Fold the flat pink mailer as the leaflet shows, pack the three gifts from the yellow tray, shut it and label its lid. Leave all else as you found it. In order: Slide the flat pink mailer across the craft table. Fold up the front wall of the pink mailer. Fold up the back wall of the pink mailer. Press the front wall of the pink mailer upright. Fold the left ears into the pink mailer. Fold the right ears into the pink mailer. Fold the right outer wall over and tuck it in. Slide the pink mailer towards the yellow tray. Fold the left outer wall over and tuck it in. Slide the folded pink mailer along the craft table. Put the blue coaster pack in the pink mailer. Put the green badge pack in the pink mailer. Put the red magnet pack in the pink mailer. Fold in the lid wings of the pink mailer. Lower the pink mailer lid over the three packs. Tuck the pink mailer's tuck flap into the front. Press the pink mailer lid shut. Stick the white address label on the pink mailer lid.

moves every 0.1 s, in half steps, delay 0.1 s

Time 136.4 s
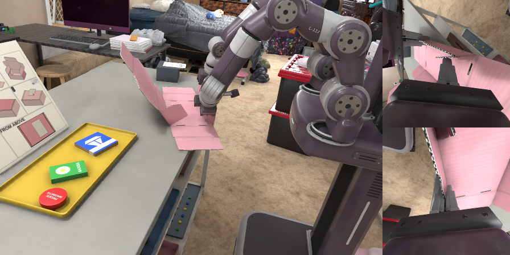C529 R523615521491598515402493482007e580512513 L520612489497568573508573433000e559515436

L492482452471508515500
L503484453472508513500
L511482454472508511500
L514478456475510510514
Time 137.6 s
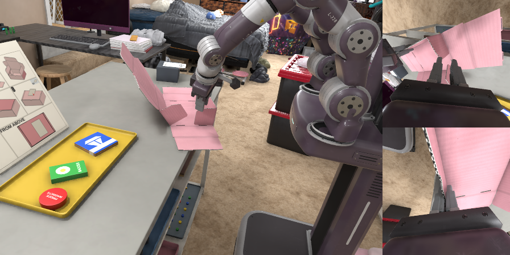C529 R523615520491598515402493483007e580512513 L516598466501590545456540420022e567501430

R526500492500524500500 L497502496494532508500
R524500491498528499500 L496502498494532508506
R524500491498530499500 L496502498494532508500
R525498490498530499500 L499502497494532508506
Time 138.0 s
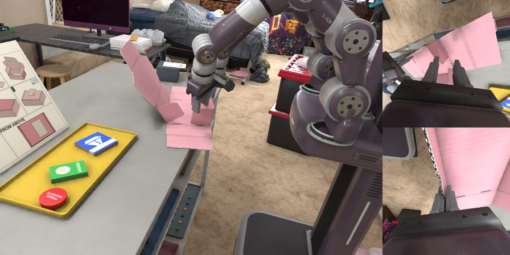C529 R528615519493598516400493501007e582511512 L515599465506592539435533432035e565503432

R524498487498532499500 L500502496494532508500
R522498486498532499500 L498502495494532508506
R519498483498532499500 L498502495492532507500
R518498482498532499500 L497502496491532509507
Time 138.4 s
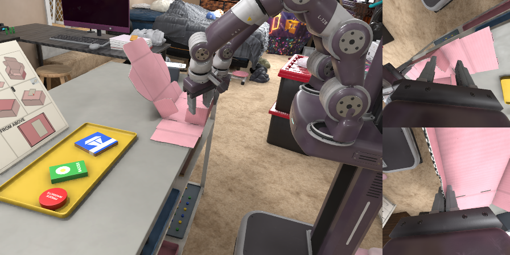C529 R532615516497598517404493525007e583510510 L514600464509594533418526449047e563504433

R515498478498530499500 L499502497494532508500
R513500473498526499500 L499502497494532508506
R510500474500524500500 L497502496494532508500
R510500478500522500517 L497502496494530508500
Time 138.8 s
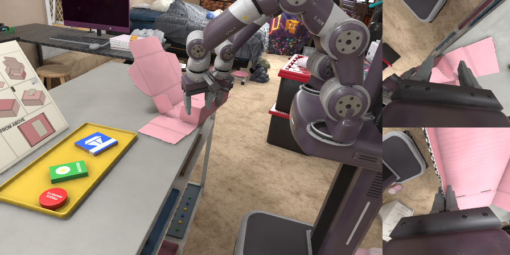C529 R535615511502598517412493547007e584510508 L513600463511596525406519470060e562505435

R506500487498514499500 L499500497496518505500
hold
hold
hold
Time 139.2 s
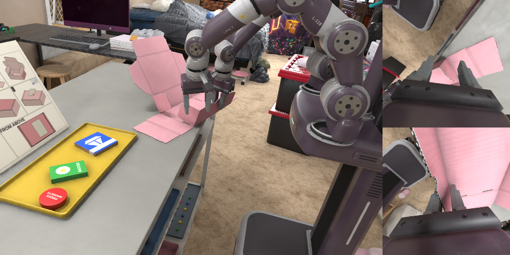C529 R536615508504598517418493557024e583510506 L513601462511597521402515483060e561505436

R502498501
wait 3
R502492501 L503492499
R502478501e500478500 L503478499e500480500
R502460501e497460501 L502462501e497462501
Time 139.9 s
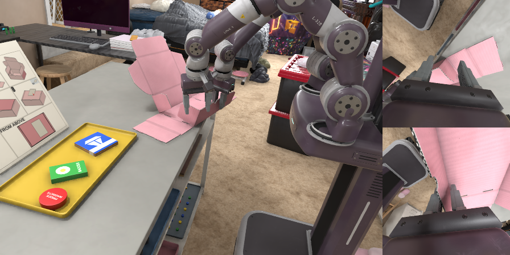C529 R536615508504598517418494557024e584510506 L513600462511597521403515483060e562505436

R502450501e498452499 L502450501e497452501
R503446499e502452501 L502446501e500452500
R503446499e502452501 L502446501e503454499
R502452501e500454500 L502450501e500456500
